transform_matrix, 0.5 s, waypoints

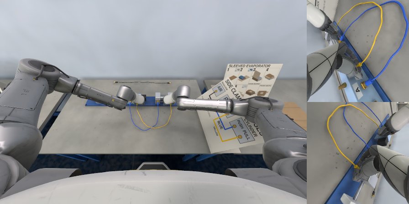R 604 -138 50, 43 -31 -85, 4 95 -32, 0, tips 18 40 122, 19 63 123, 7 49 67, -11 46 60. L 606 130 49, 43 30 -85, -4 95 32, 0, tips 18 -40 122, 20 -63 123, 7 -48 68, -11 -46 60. Base. Head 0 53. Camera 123 1 712, 60 0 -80, 0 -100 0
right matrix: -0.903 0.040 0.429 0.604 -0.104 0.946 -0.307 -0.138 -0.418 -0.322 -0.850 0.050; gripper: 0.000; thumb: 0.018 0.040 0.122; index: 0.019 0.063 0.123; middle: 0.007 0.049 0.067; ring: -0.011 0.046 0.060
left matrix: -0.901 -0.043 0.432 0.606 0.101 0.947 0.304 0.130 -0.422 0.318 -0.849 0.049; gripper: 0.000; thumb: 0.018 -0.040 0.122; index: 0.020 -0.063 0.123; middle: 0.007 -0.048 0.068; ring: -0.011 -0.046 0.060
base: 0.000 0.000 0.000
head: 0.000 0.929

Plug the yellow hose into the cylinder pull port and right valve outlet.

right matrix: -0.900 0.041 0.435 0.605 -0.105 0.946 -0.307 -0.138 -0.424 -0.322 -0.847 0.049; thumb: 0.022 0.070 0.106; index: 0.025 0.036 0.104; middle: 0.007 0.049 0.068; ring: -0.011 0.047 0.059
left matrix: -0.897 -0.046 0.440 0.609 0.102 0.946 0.306 0.130 -0.430 0.320 -0.844 0.050; thumb: 0.022 -0.070 0.106; index: 0.025 -0.037 0.105
